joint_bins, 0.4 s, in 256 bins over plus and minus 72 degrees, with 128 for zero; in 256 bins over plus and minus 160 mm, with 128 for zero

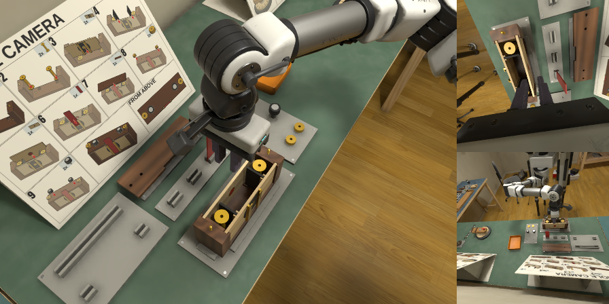R joints 25 104 -77 109 -73 97 -24, 626 237 131, 0 0 -100, 94 34 0, 20. Torso joints 554. Camera 381 416 636, 43 -31 -85, -58 -81 1

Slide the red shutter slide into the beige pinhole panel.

128 127 125 113 124 130 113 53 128
